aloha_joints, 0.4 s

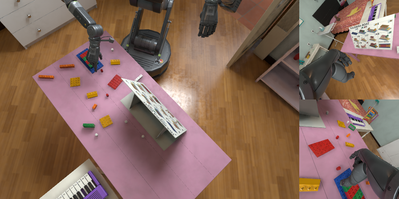R joints 89 34 -97 94 48 -62 68, 586 -117 81, 0 -1 -100, 100 8 0, 56, tips 15 -2 125, 15 95 126, 6 44 74, -10 40 66, -21 39 60. L joints 94 80 -39 112 81 -108 39, 391 430 408, 0 -1 -100, -97 -25 0, 26, tips 15 -26 124, 21 -67 126, 4 -67 125, -12 -68 122, -28 -70 109. Torso joints 220. Base. Camera 1140 393 1223, -35 -10 -93, -33 94 3
[1.643, 1.392, -0.685, 1.955, 1.416, -1.889, 0.678, 0.27, 0.015, -0.026, 0.124, 0.021, -0.067, 0.126, 0.004, -0.067, 0.125, -0.012, -0.068, 0.122, -0.028, -0.070, 0.109, 1.549, 0.597, -1.690, 1.647, 0.838, -1.085, 1.194, 0.58, 0.015, -0.002, 0.125, 0.015, 0.095, 0.126, 0.006, 0.044, 0.074, -0.010, 0.040, 0.066, -0.021, 0.039, 0.060, 0.220, 0.000, 0.000, 0.000]

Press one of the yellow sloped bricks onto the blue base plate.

[1.642, 1.392, -0.685, 1.956, 1.416, -1.888, 0.679, 0.27, 0.015, -0.026, 0.124, 0.021, -0.067, 0.126, 0.004, -0.067, 0.125, -0.012, -0.069, 0.122, -0.028, -0.070, 0.109, 1.565, 0.571, -1.709, 1.580, 1.074, -0.822, 0.674, 0.59, 0.015, -0.002, 0.124, 0.015, 0.095, 0.126, 0.006, 0.044, 0.074, -0.010, 0.040, 0.065, -0.021, 0.039, 0.060, 0.220, 0.000, 0.000, 0.000]
